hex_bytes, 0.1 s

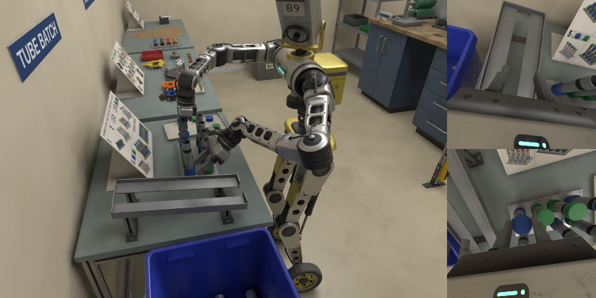R -189 629 1080, -20 98 -4, -20 0 98, 40. L -115 665 891, -75 65 -15, -20 0 98, 53. Base. Camera 1665, -2 55 83, 100 4 0

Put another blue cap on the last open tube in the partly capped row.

8067C4811800800800B9580080080080080080085A800800800
